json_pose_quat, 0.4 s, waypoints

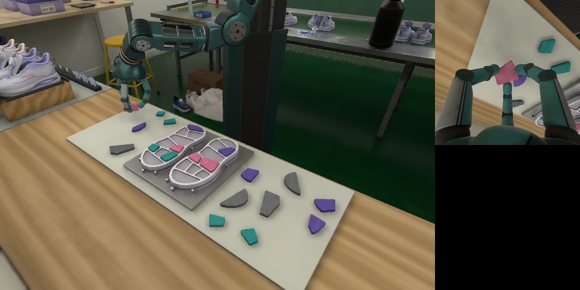R 97 -476 889, 1 -10 -99, 73 68 -6, 34, tips 0 -25 152, 21 12 153, -22 13 153. Base. Camera 934 -347 1300, -79 15 -59, 19 98 -1
{"arm": {"position": [0.097, -0.476, 0.889], "rotation": [0.025, 0.400, 0.915, -0.043], "gripper": 0.034, "thumb": [0.000, -0.025, 0.152], "index": [0.021, 0.012, 0.153], "middle": [-0.022, 0.013, 0.153]}, "base": [0.000, 0.000, 0.000]}

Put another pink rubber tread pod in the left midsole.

{"arm": {"position": [0.135, -0.458, 0.919], "rotation": [0.172, 0.702, 0.680, -0.123], "gripper": 0.019, "thumb": [0.000, -0.020, 0.150], "index": [0.014, 0.009, 0.150], "middle": [-0.015, 0.008, 0.150]}}
